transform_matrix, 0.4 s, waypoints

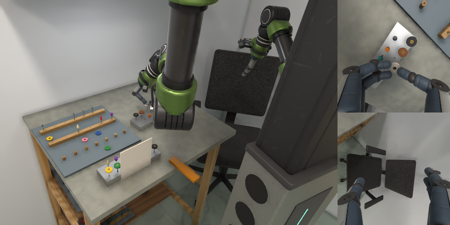R 430 -311 260, 73 -20 -65, 61 -23 76, 126, tips 0 -75 146, 12 74 147, -12 74 147. L 479 112 75, 0 0 -100, 64 77 0, 9, tips 0 15 128, 12 -13 132, -12 -10 131. Base. Camera -324 471 629, 72 -42 -55, -45 -89 9
right matrix: 0.298 0.611 0.733 0.430 0.953 -0.231 -0.195 -0.311 0.050 0.757 -0.651 0.260; gripper: 0.126; thumb: 0.000 -0.075 0.146; index: 0.012 0.074 0.147; middle: -0.012 0.074 0.147
left matrix: -0.766 0.643 -0.001 0.479 0.643 0.766 0.001 0.112 0.001 0.000 -1.000 0.075; gripper: 0.009; thumb: 0.000 0.015 0.128; index: 0.012 -0.013 0.132; middle: -0.012 -0.010 0.131
base: 0.000 0.000 0.000

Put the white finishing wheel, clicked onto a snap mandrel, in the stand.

right matrix: 0.298 0.610 0.734 0.430 0.953 -0.230 -0.196 -0.311 0.049 0.758 -0.650 0.260
left matrix: -0.766 0.642 0.000 0.479 0.642 0.766 0.001 0.111 0.001 0.001 -1.000 0.063; gripper: 0.000; thumb: 0.000 0.006 0.123; index: 0.012 -0.002 0.125; middle: -0.012 -0.003 0.127
